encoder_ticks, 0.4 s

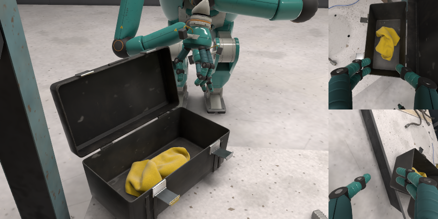R joints 63 28 -56 128 -6 -91 85, 458 28 332, 58 27 -77, 81 -25 52, 57, tips 0 -37 145, 12 37 146, -12 37 147. L joints 115 38 -63 99 -128 88 -50, 642 -42 454, 40 -14 -91, -62 -77 -16, 55, tips 0 37 145, 12 -35 146, -12 -36 147. Torso joints 30. Camera 1457 -48 846, -85 -7 -52, -8 100 -1
2765,2368,1415,3509,1982,1017,3019,57,0,-37,145,12,37,146,-12,37,147,3360,2486,1333,3172,588,3046,1482,55,0,37,145,12,-35,146,-12,-36,147,30

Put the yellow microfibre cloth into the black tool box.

2765,2368,1415,3509,1982,1017,3019,57,0,-37,145,12,37,146,-12,37,146,3363,2485,1334,3172,593,3050,1482,55,0,37,145,12,-35,147,-12,-35,147,30
